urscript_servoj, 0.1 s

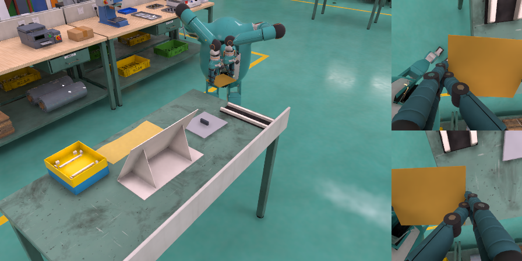R joints 132 45 -125 105 128 -53 107, 421 -93 151, -1 1 -100, 67 -74 -2, 0, tips 0 23 143, 12 23 158, -12 23 157. L joints 109 39 -86 113 -77 76 46, 339 -1 148, 1 0 -100, 67 -74 0, 0, tips 0 -24 142, 12 -23 157, -12 -24 157. Torso joints 487. Base. Camera 2293 -169 1052, -82 -2 -57, -2 100 0
servoj([2.3009, 0.7807, -2.1765, 1.8251, 2.2391, -0.9280, 1.8604]) # right
rq_move(255) # right
set_thumb([0.000, 0.023, 0.143]) # right
set_index([0.012, 0.023, 0.158]) # right
set_middle([-0.012, 0.023, 0.157]) # right
servoj([1.9055, 0.6757, -1.5003, 1.9664, -1.3486, 1.3325, 0.8102]) # left
rq_move(255) # left
set_thumb([0.000, -0.024, 0.142]) # left
set_index([0.012, -0.023, 0.157]) # left
set_middle([-0.012, -0.024, 0.157]) # left
set_torso([0.487])
set_base([0.000, 0.000, 0.0000])

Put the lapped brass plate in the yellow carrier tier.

servoj([2.2985, 0.7779, -2.1569, 1.8370, 2.2639, -0.9220, 1.8587]) # right
set_thumb([0.000, 0.035, 0.134]) # right
set_index([0.012, -0.031, 0.136]) # right
set_middle([-0.012, -0.028, 0.137]) # right
servoj([1.9103, 0.6727, -1.4893, 1.9503, -1.3683, 1.3123, 0.8107]) # left
set_thumb([0.000, -0.038, 0.132]) # left
set_index([0.012, 0.027, 0.138]) # left
set_middle([-0.012, 0.029, 0.136]) # left
set_base([0.000, 0.000, -0.0002])
